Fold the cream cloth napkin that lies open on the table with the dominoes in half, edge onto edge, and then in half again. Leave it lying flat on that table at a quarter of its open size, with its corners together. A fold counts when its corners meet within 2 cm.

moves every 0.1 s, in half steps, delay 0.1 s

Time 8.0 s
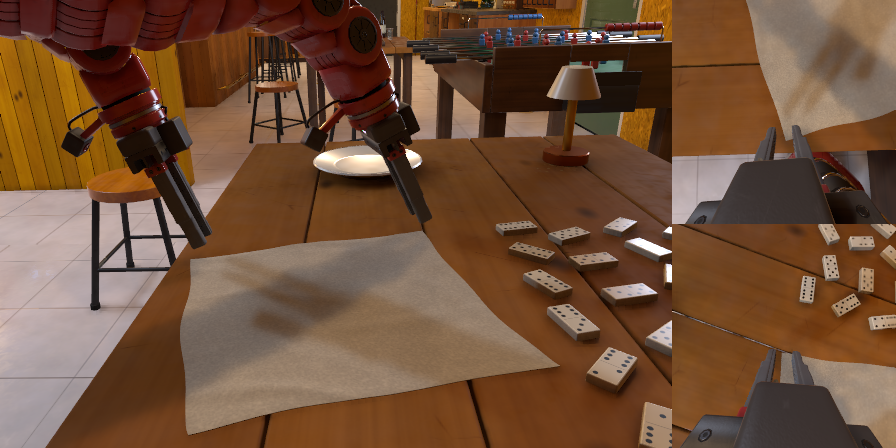C523 R526569414540591507522498402023e458499380 L457569399535594498501497400022e388503378

R492510499500498500500 L497512501500498500500
R492512499 L496512501
R494512500 L496512501
R494512500 L497512501
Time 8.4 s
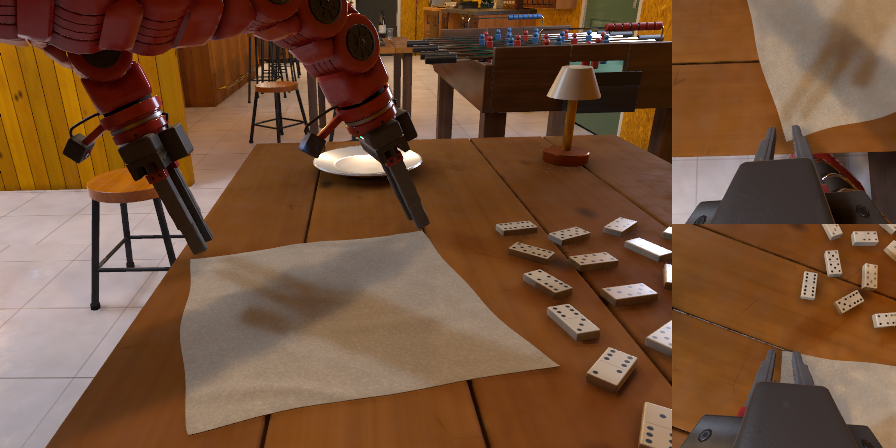C523 R525571413540591507522498403023e457500380 L457571399534594498502497400022e388504379

R496510501 L497510501
R496510501 L498510499
R498510499 L498510499
R498510499 L498510499
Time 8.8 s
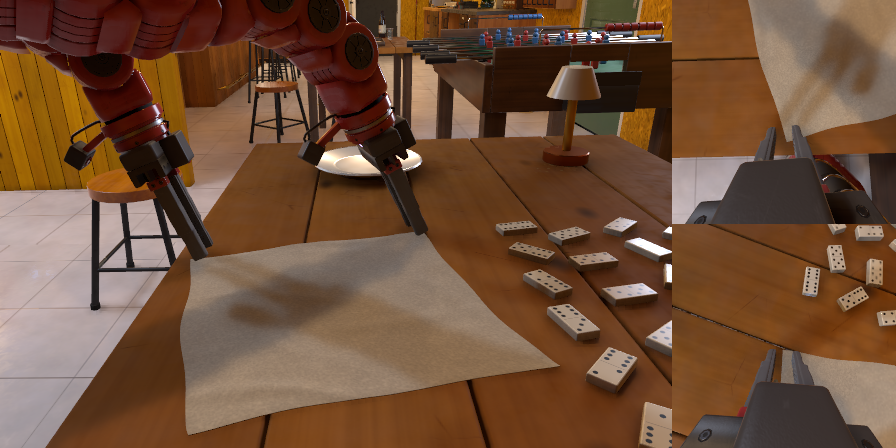C523 R525574413540591507523498403023e457501380 L457573399534594498502497400022e388506379

R498510499 L498510499
R498496499 L498496499
hold
hold
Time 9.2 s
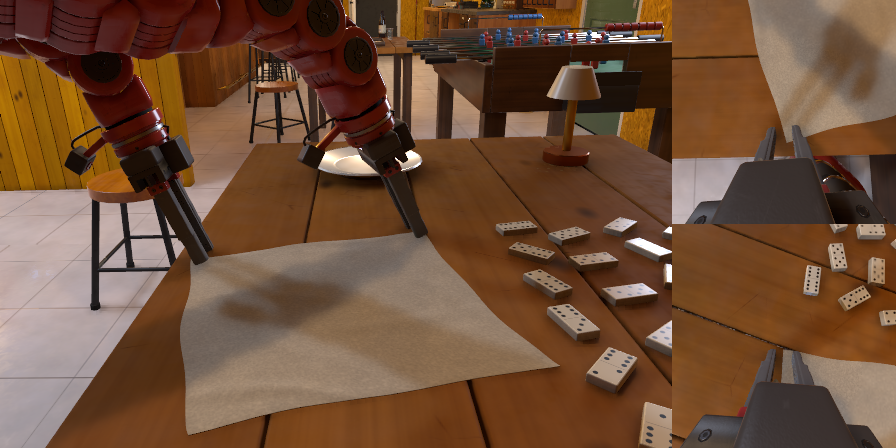C523 R525574414541591507523498403023e457501381 L457574399535594498502497400023e388506380

hold
hold
R496498499
hold
R498500499 L498500499
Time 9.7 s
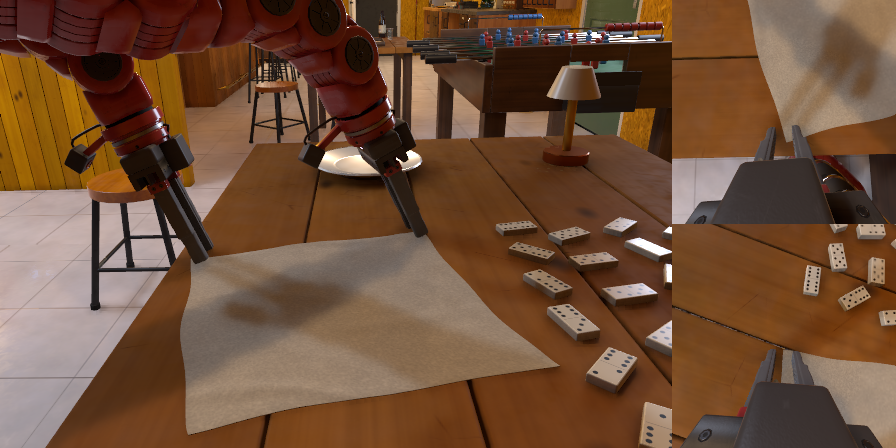C523 R525574414540591507523498403023e457501381 L457574399534594498502497400022e388506379

hold
L500500500
R498500499500500500492 L500500500500500500493
R499500497
R499500497500500500488 L499500497500500500486
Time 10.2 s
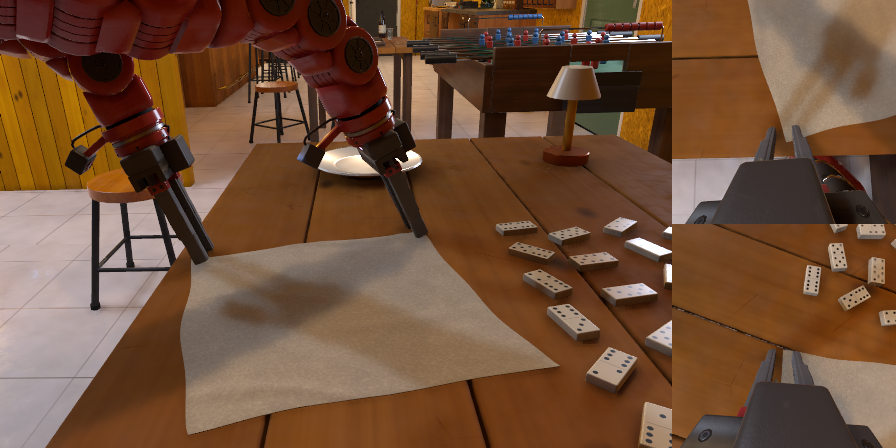C523 R525574414540591507523498403021e457501381 L457574399534594498502497400022e388506380

R499502497
R499502497500500500495 L499500496500500500495
R499502496 L499500496
L499500496
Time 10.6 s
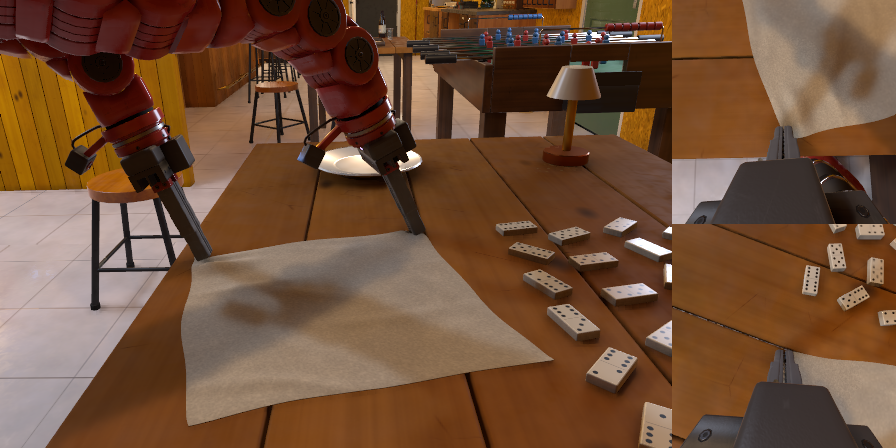C523 R525574413540591507523498403002e457501381 L457574399534594498502497400000e388506380

L499502496
R499502496
hold
hold
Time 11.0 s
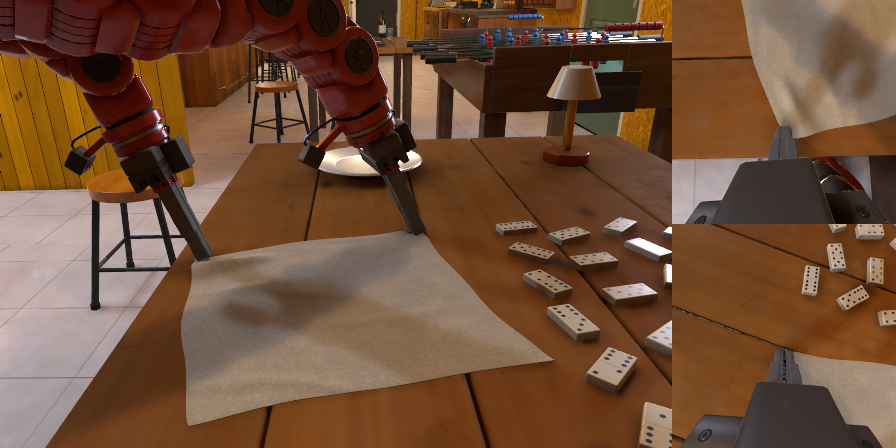C523 R525574413540591507523498403002e457501380 L457574398534594499502498400000e388506379

hold
L499496497
L499492497500500500526
L498492499
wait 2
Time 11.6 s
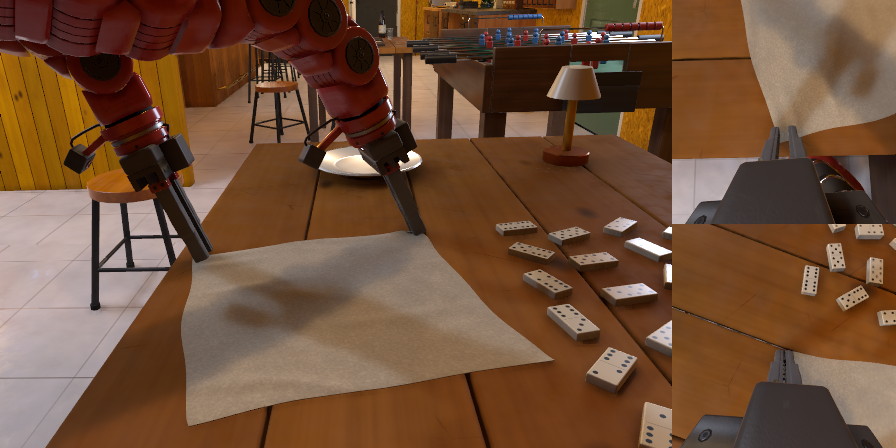C523 R525574413540591507523498403002e457501380 L457574398534594498502497400019e388506379

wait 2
L498496499
L498484499
L498472499
L500472500
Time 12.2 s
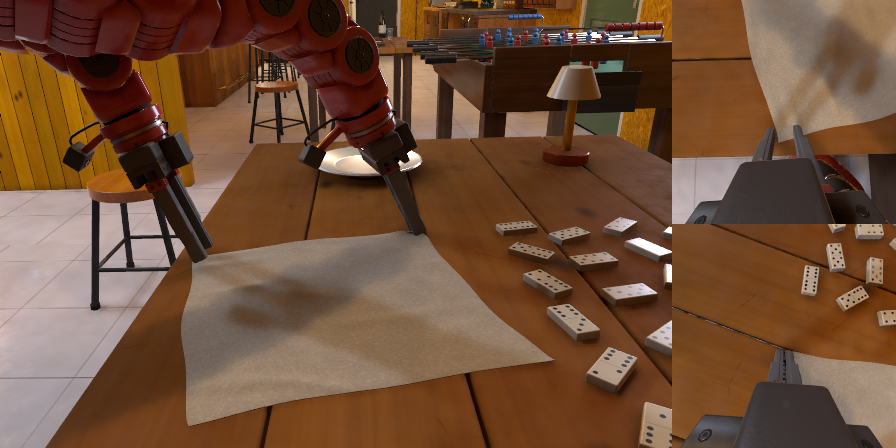C523 R525574413540591507523498403002e457501380 L457572398534594498502498400026e388505379

hold
hold
hold
hold
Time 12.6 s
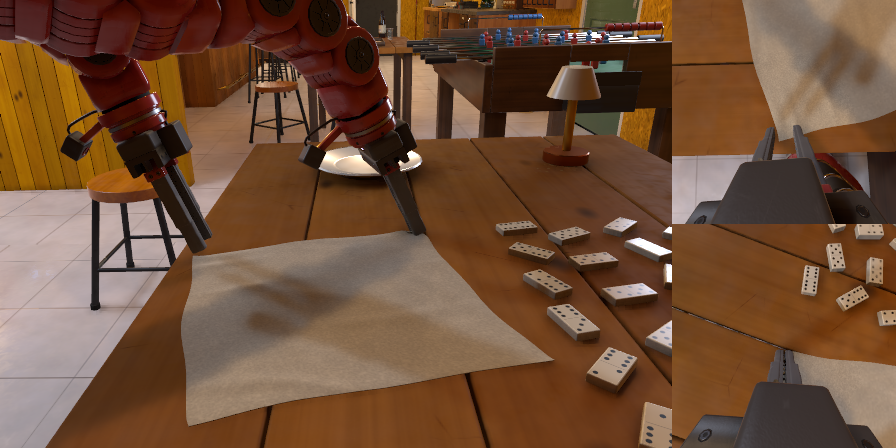C523 R525574413540591507523498403002e457501380 L457570398534594499502498400026e388504378

hold
L499502502
L499506504
L500510506
L499510508
L501510509500502500500
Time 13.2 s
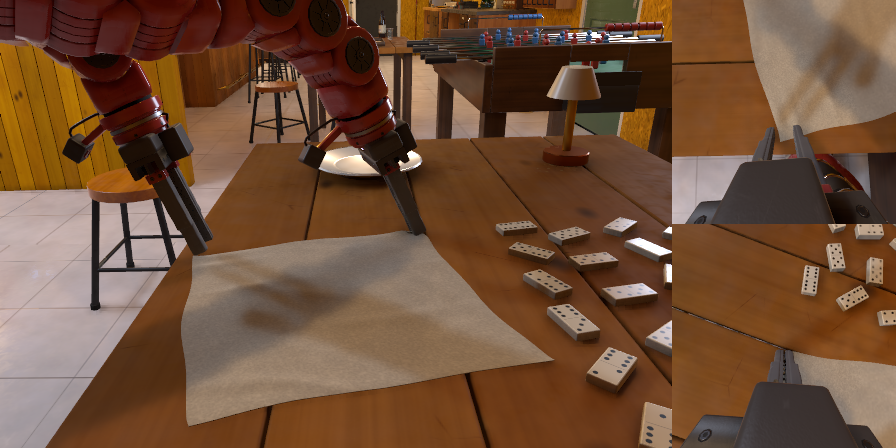C523 R525574413540591507523498403002e457501380 L457571399534594499502498400026e388504379

L502510507
L501512504
L499512502
L500512500
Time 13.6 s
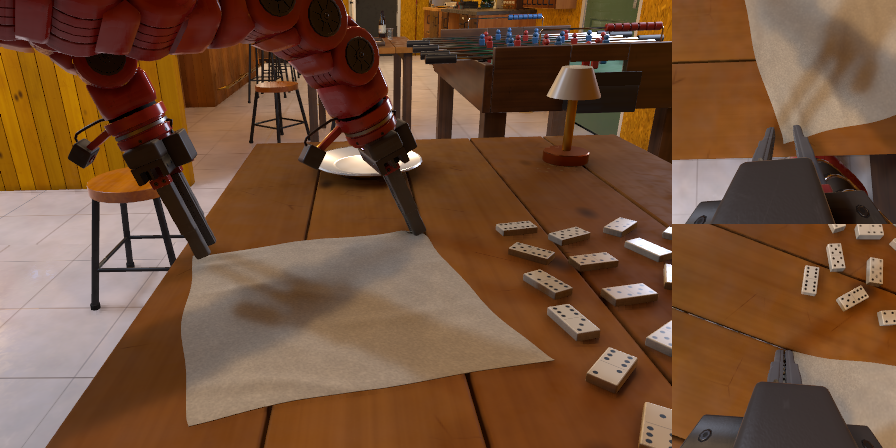C523 R525574413540591507523498403002e457501380 L457573400534594498502498400026e389506380

L500510500
L500510500
R498498499 L498498499
hold
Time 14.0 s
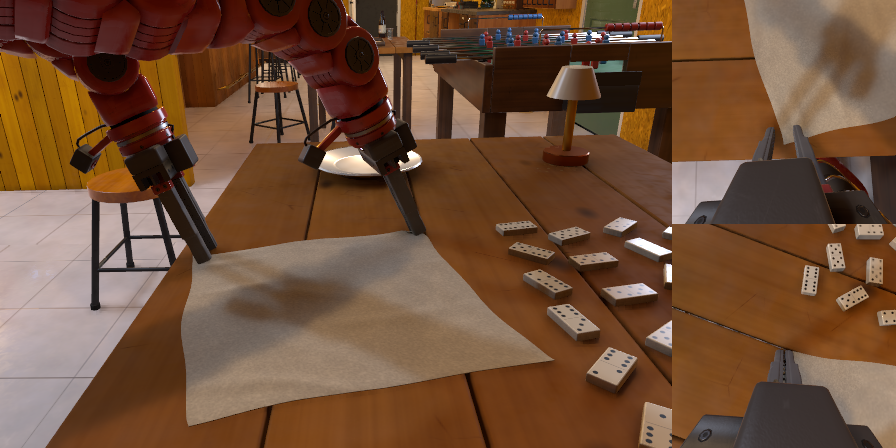C523 R525574413540591507523498403002e457501380 L457574400534594498502497400026e389506381

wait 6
L500500500
L500502500
L500502500502500501491
hold
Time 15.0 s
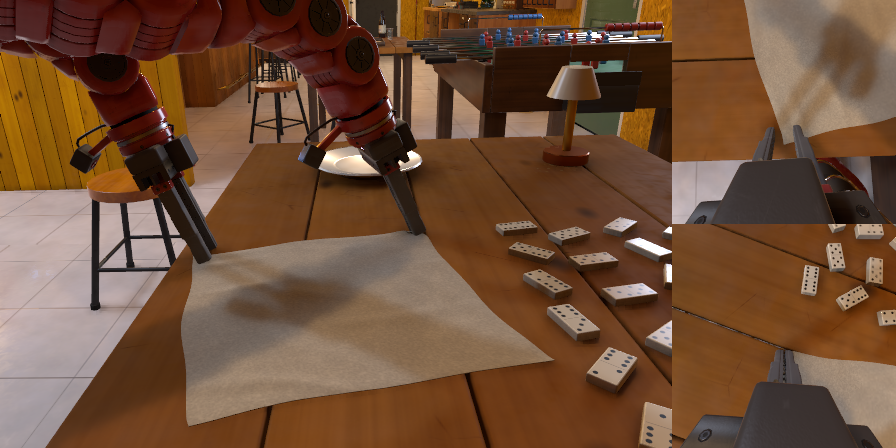C523 R525574413540591507523498403001e457501380 L457574400534594498502498400026e389506381

L499502497502500501483
hold
L499502497500500500495
L499502497
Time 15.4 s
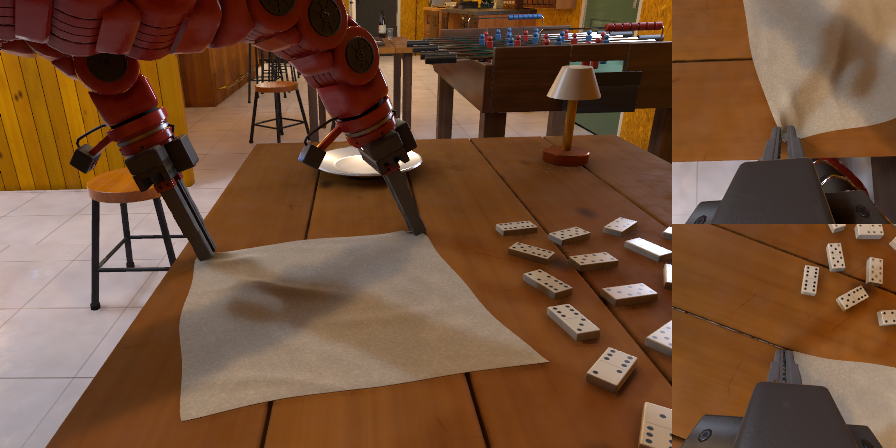C523 R525574413540591507523498403001e457501380 L458574400534594499502498400008e389506381

L499502497
L497502495
hold
hold
